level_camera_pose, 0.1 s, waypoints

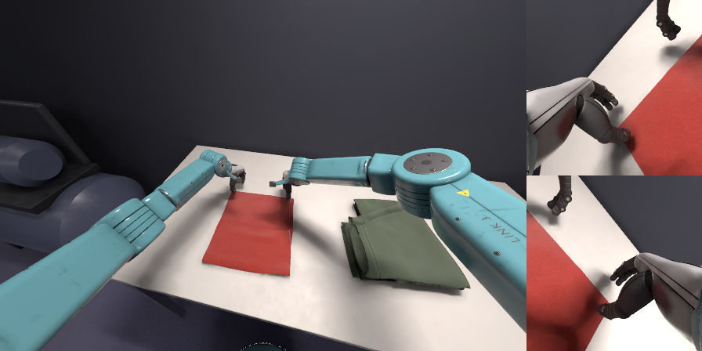R 98 538 494, 0 100 -3, 0 3 100, 53, tips 15 13 124, 21 81 125, 4 81 125. L -108 539 530, 0 100 -2, -34 -2 -94, 52, tips 15 -13 124, 21 -80 125, 4 -81 125. Base. Head 0 42. Camera 1387, 0 67 74, 100 0 0
R525634374500600497500503600053t500500500i500500500m500500500 L473635382500600498466498406052t500500500i500500500m500500500 B500500500 E500500

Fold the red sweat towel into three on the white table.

R525640374500600497500503600052t500501500i500499500m500499500 L473640383500600497466497406051t500499500m500501500 E497499
